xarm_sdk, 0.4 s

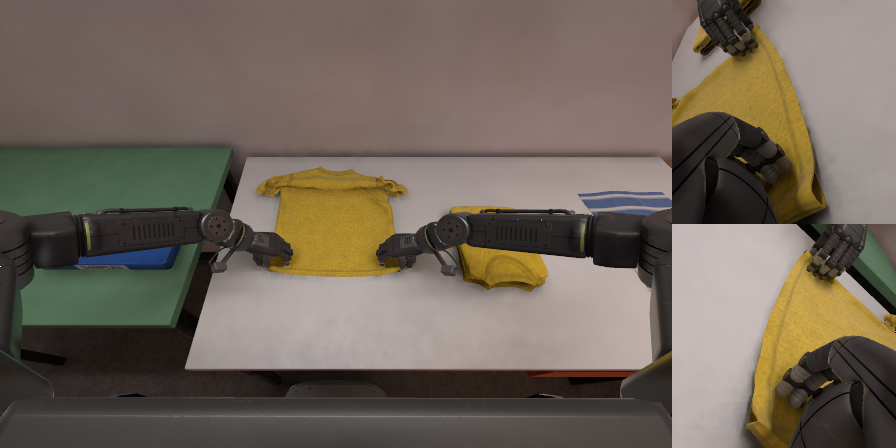R 439 -153 833, 0 1 -100, 19 98 1, 45, tips 13 10 104, 18 68 105, 3 68 105, -11 69 102, -23 70 92. L 442 163 833, 0 0 -100, -15 99 0, 46, tips 13 -10 105, 17 -68 105, 3 -68 105, -11 -69 102, -23 -70 92. Base. Head 0 54. Camera 126 0 1454, 58 0 -81, 0 -100 0
right.set_servo_cartesian([438.9, -152.8, 833.2, 179.4, -0.1, 169.3])
right.set_gripper_position(479)
right.move_thumb(12.9, 10.1, 104.5)
right.move_index(17.7, 67.9, 105.3)
right.move_middle(3.1, 68.4, 104.9)
right.move_ring(-10.7, 68.8, 102.3)
right.move_little(-23.0, 70.3, 91.8)
left.set_servo_cartesian([441.9, 162.5, 833.4, 180.0, 0.0, -171.2])
left.set_gripper_position(482)
left.move_thumb(12.6, -10.0, 104.7)
left.move_index(17.5, -68.4, 105.0)
left.move_middle(3.2, -68.3, 105.0)
left.move_ring(-10.6, -68.9, 101.9)
left.move_little(-23.1, -70.2, 92.1)
base.move(0.0, 0.0, 0.0)
head.move(0.1, 54.4)

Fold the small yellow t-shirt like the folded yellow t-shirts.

right.set_servo_cartesian([438.7, -148.6, 831.9, 179.5, -0.1, 169.4])
right.set_gripper_position(347)
right.move_thumb(12.9, 17.2, 104.5)
right.move_index(17.7, 60.8, 105.4)
right.move_middle(3.6, 61.6, 105.3)
right.move_ring(-10.7, 61.4, 102.3)
right.move_little(-22.9, 64.4, 91.8)
left.set_servo_cartesian([441.8, 158.3, 832.2, 179.8, 0.0, -171.2])
left.set_gripper_position(353)
left.move_thumb(12.7, -16.7, 104.7)
left.move_index(17.4, -61.3, 105.6)
left.move_middle(3.2, -61.3, 105.4)
left.move_ring(-10.6, -61.5, 101.9)
left.move_little(-23.1, -66.2, 92.1)
base.move(0.1, 0.0, 0.0)
